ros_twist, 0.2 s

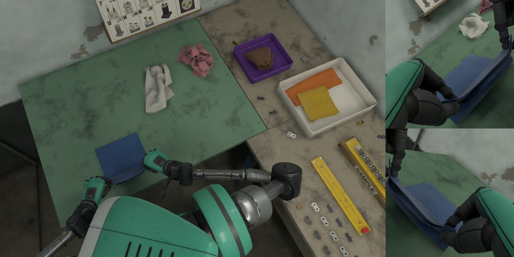R 356 -81 899, 24 29 -93, 85 40 35, 0, tips 15 39 126, 16 54 126, 6 45 63, -10 43 56, -22 42 51. L 356 75 901, 25 -29 -92, -84 40 -35, 0, tips 16 -41 125, 17 -54 126, 6 -45 63, -10 -43 56, -22 -42 51. Base. Camera -13 -105 2042, 35 -17 -92, -44 -90 0

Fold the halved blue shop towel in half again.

right_twist: {linear: {x: 0.079, y: -0.002, z: 0.048}, angular: {x: -0.11, y: 0.63, z: -0.11}}
right_gripper: {position: 0.000}
right_thumb: {thumb_x: 0.000, thumb_y: 0.000, thumb_z: 0.000}
right_index: {index_x: 0.000, index_y: 0.000, index_z: 0.000}
right_middle: {middle_x: 0.000, middle_y: 0.000, middle_z: 0.000}
right_ring: {ring_x: 0.000, ring_y: 0.000, ring_z: 0.000}
right_little: {little_x: 0.000, little_y: 0.000, little_z: 0.000}
left_twist: {linear: {x: 0.082, y: 0.003, z: 0.048}, angular: {x: 0.11, y: 0.66, z: 0.15}}
left_gripper: {position: 0.000}
left_thumb: {thumb_x: 0.000, thumb_y: 0.000, thumb_z: 0.000}
left_index: {index_x: 0.000, index_y: 0.000, index_z: 0.000}
left_middle: {middle_x: 0.000, middle_y: 0.000, middle_z: 0.000}
left_ring: {ring_x: 0.000, ring_y: 0.000, ring_z: 0.000}
left_little: {little_x: 0.000, little_y: 0.000, little_z: 0.000}
cmd_vel: {linear: {x: 0.000, y: 0.000}, angular: {z: 0.00}}
